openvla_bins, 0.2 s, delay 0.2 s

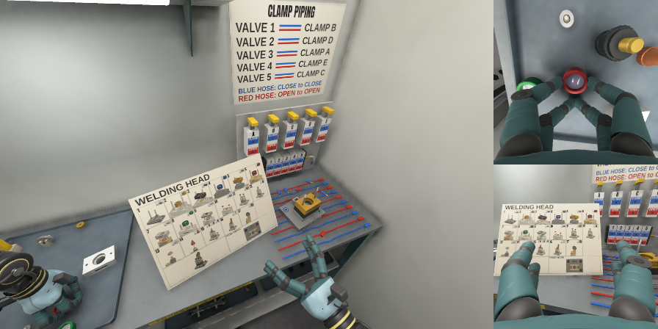R 113 233 447, -51 -59 63, 86 -32 40, 112, tips 19 -66 131, 19 66 131, -19 66 131, -19 -66 131. L -494 381 482, 0 78 63, -51 -54 67, 29, tips 19 22 130, 19 -24 131, -19 -6 131, -19 4 131. Base. Camera 1472, 0 -78 -62

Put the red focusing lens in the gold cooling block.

128 128 128 128 128 128 255 128 128 128 128 128 128 128 128 128 128 128 128 128 120 121 128 128 128 33 128 128 128 128 128 128 128 128 128 128 128 128 128 128 128
